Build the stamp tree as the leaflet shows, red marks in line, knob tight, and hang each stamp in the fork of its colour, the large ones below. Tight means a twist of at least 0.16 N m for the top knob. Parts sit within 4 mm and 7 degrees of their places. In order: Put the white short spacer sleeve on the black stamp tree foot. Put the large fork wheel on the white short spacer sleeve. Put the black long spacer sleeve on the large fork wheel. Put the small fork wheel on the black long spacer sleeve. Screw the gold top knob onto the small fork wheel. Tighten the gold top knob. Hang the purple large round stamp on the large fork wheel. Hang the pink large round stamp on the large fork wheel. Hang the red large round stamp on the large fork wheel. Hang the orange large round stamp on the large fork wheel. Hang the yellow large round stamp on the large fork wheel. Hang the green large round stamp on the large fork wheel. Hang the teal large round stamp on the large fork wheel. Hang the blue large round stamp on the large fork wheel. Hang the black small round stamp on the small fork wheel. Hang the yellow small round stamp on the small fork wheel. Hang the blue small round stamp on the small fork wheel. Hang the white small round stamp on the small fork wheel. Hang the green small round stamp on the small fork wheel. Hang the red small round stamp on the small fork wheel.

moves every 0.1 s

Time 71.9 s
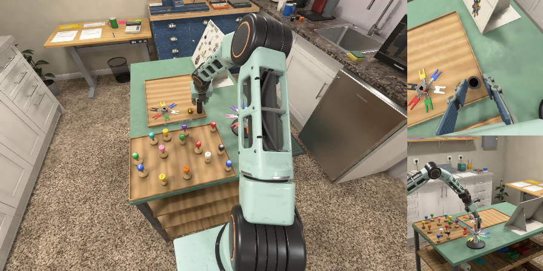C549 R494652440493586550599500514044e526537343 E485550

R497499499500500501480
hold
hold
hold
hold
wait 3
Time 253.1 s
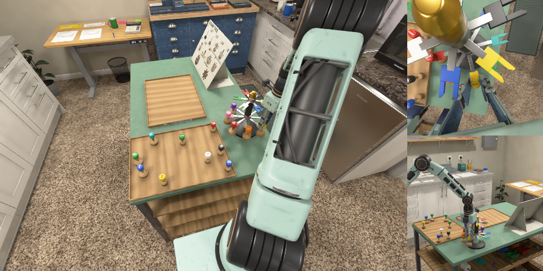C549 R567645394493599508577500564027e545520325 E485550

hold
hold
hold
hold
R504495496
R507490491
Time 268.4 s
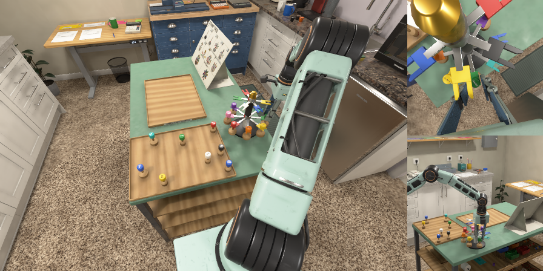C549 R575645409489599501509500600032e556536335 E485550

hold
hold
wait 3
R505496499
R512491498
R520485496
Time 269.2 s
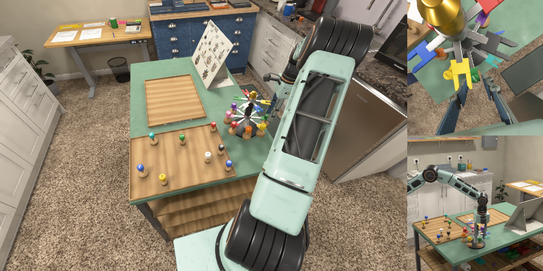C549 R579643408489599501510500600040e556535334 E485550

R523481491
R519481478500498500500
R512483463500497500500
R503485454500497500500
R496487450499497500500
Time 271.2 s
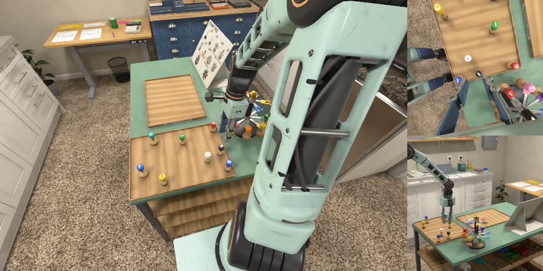C549 R519631367490599497474500597040e532504303 E485550

R452501513500493501500
R451501512500493500500
R449501512500492500500
R448501512500492501500
R450502513500492501500
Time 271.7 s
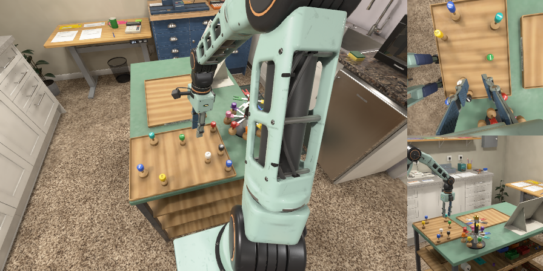C549 R492631374491599495460501592040e524508312 E485550

R450503513501493501500
R451504512501493500500
R451504511500492500500
R451503512500492501500
R451502513501493501500
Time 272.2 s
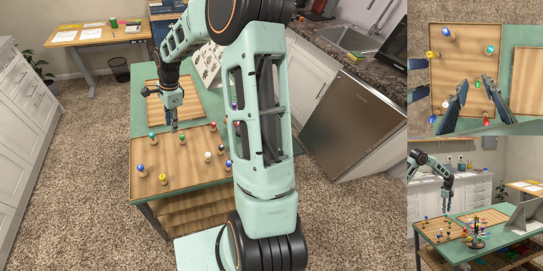C549 R463633381491599493447501584040e513517323 E485550

R453502512501493501500
R456503511500493501500
R461504511501494500500
R469508508501496500500
R477512504501497501500
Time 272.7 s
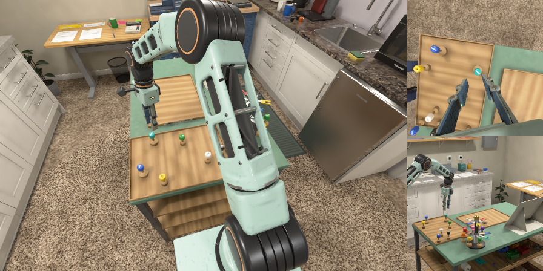C549 R442636386492599493438501578040e501528332 E485550

R488515502
R496514501
R500511499
R500508499
R500506499
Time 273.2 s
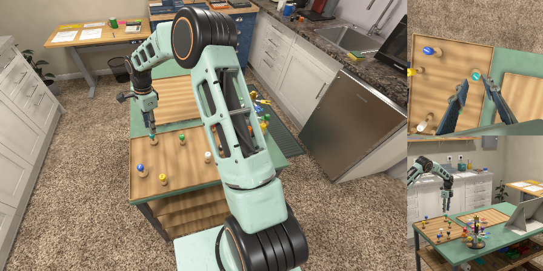C549 R440642386492599493437500578040e498531334 E485550

R499503499
hold
R500500500
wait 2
R499504500
R498508500499499500500
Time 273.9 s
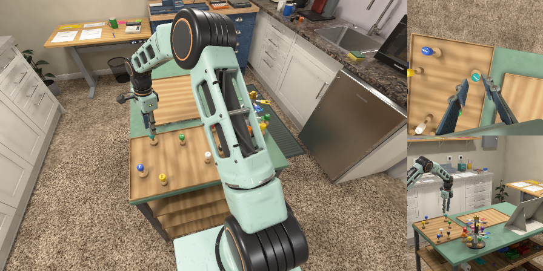C549 R439644386492599493437500578040e498532335 E485550

R497511499
R497513499
R499515499e493505501
R500515500
R500512499
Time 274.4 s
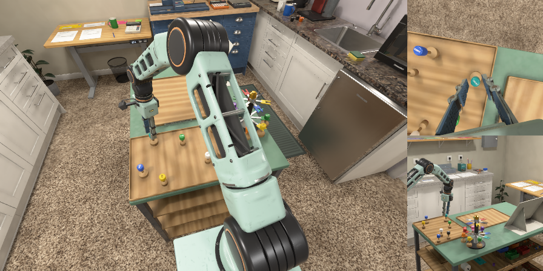C549 R439651386492599492436501577040e496536336 E485550

R500508499
hold
R500501500
R500500500500500500481
hold
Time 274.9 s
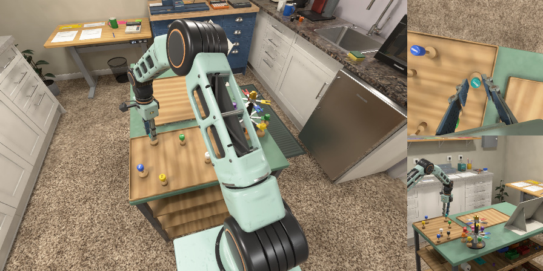C549 R439653385492599492436501577034e495536337 E485550

hold
hold
hold
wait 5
R500491500
R501481499
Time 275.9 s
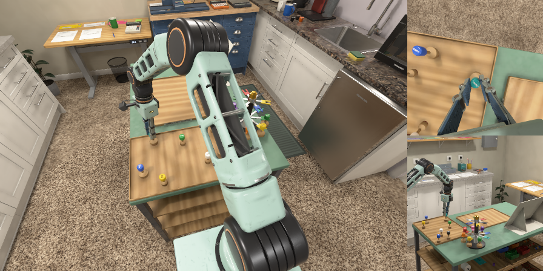C549 R439650385492599492436501577025e496536336 E485550

R502471500
R502466501
R502464501
R502467500
R501475499
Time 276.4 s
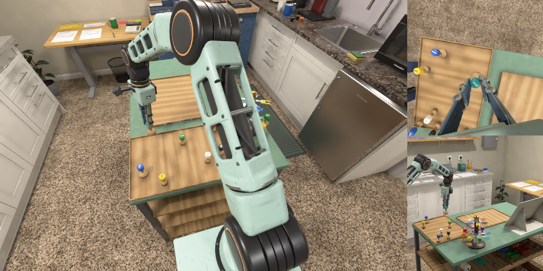C549 R440633386491599493437500577025e499528331 E485550

R500482499
R500491499
hold
hold
hold
B500499500
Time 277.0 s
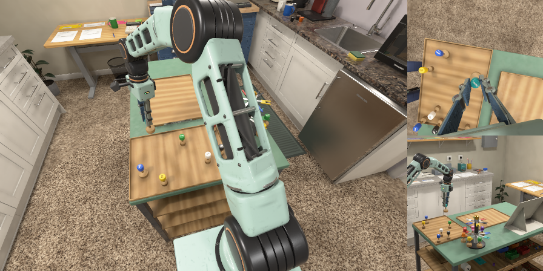C549 R440629385492599492436501577025e499526330 E485550

B500495500
B500490500
B500485500
B500481500
B500476500
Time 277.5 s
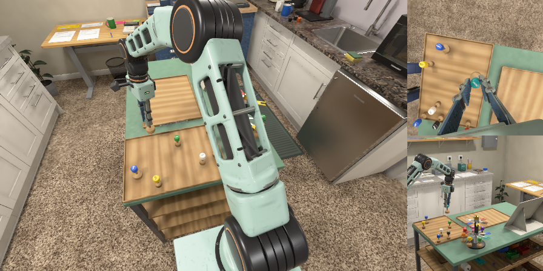C549 R440629385492599492436501577025e498526330 E485550

B500472499
B499469499
B499467500
B500465500
B500464499
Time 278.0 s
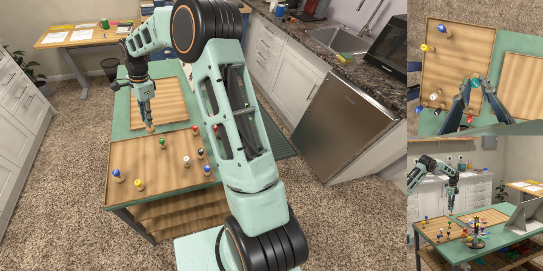C549 R440629385492599492436501577025e498526329 E485550

B500464499
B500463500
B500465500
B499467500
B499469500
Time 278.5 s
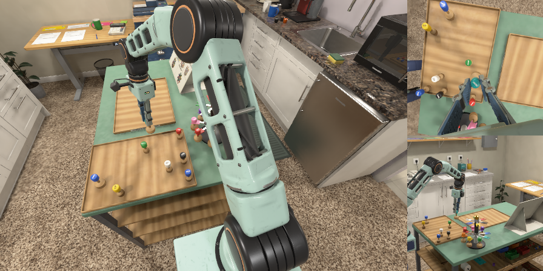C549 R440629385492599492436501577025e498526329 E485550

B500472499
B500476499
B500480500
B500485500
B500490500
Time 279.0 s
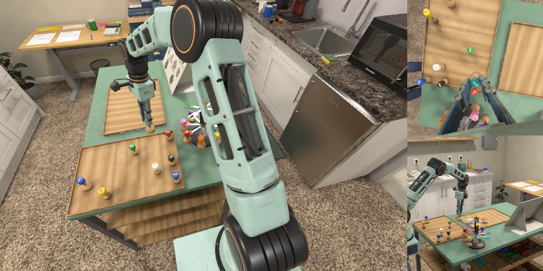C549 R439629385492599492436501577025e499526330 E485550

B500495500
hold
hold
hold
hold
R501500499
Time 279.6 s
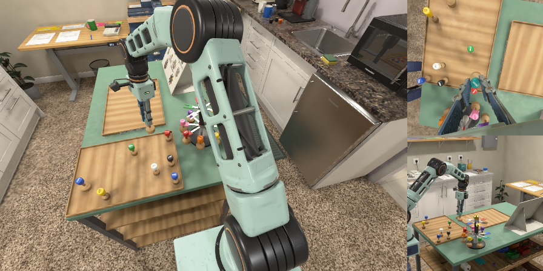C549 R440629385492599492436501577025e499526330 E485550

R505499497
R511499493
R519499488
R525499484
R530499480
